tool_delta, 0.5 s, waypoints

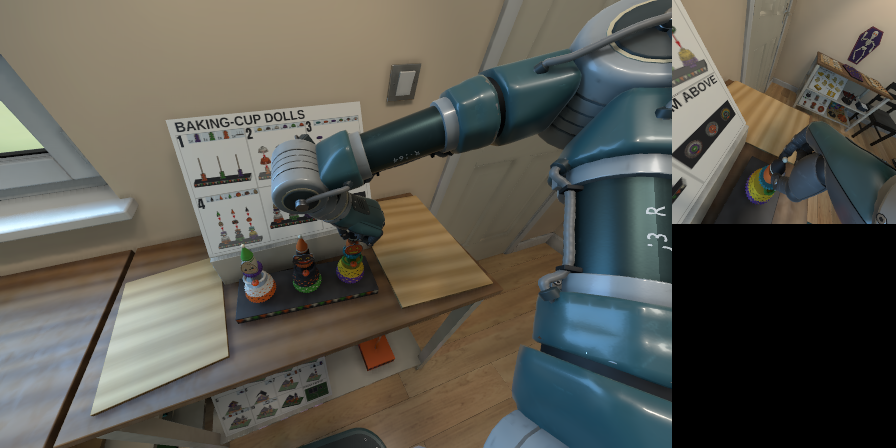R 39 338 330, -7 97 24, 98 1 22, 10, tips 16 29 124, 16 63 126, 7 44 66, -10 42 59, -21 40 54. Base. Head -14 43. Camera 1281, 0 68 73, 100 0 0

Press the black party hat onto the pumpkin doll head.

R498500506500500500490t501507498i500493498m500500500r500499500l500500501 B500500500
